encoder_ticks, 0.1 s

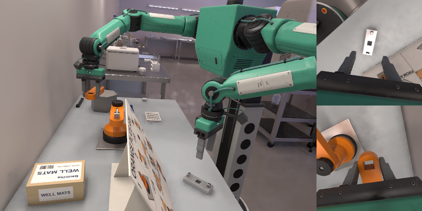R joints 92 8 -112 66 -79 71 -12, 686 -6 200, 0 0 -100, 93 -38 0, 45. L joints 40 89 -72 132 66 -67 -8, 336 413 141, 0 0 -100, 83 56 0, 61. Torso joints 761. Base. Camera 704 977 515, -30 -89 -34, -95 29 9
3094,2142,775,2804,1147,2851,1913,45,2500,3058,1224,3547,2801,1289,1956,61,761,0,0,2048

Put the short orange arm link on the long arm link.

3107,2133,774,2820,1152,2859,2028,36,2479,3055,1239,3544,2796,1292,1957,61,765,0,0,2048
